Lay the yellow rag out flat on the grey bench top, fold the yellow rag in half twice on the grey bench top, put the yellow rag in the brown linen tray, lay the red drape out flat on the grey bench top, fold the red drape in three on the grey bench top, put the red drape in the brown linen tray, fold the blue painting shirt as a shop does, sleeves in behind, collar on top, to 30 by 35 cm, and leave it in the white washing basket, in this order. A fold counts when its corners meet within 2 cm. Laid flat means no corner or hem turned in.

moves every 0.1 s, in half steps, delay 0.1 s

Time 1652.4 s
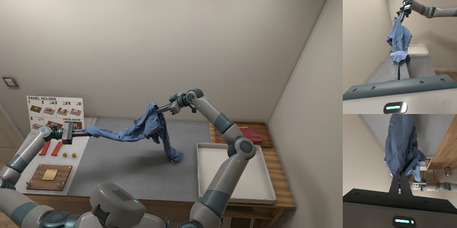C544 R483718481428565527465500406006e581700398 L393747465596517522522500402003e307741368

hold
hold
hold
hold
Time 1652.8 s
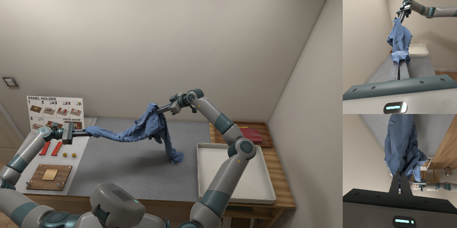C544 R483718481428565527465500406006e581700398 L393747465596517522522500402003e307741368

hold
hold
hold
hold
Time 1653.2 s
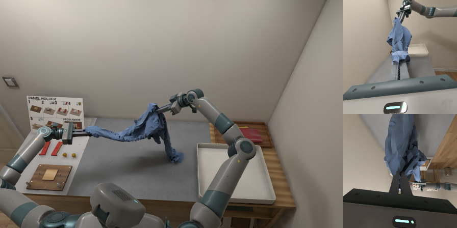C544 R483718481428565527465500406006e581700398 L393747465596517522522500402003e307741368

hold
hold
hold
hold
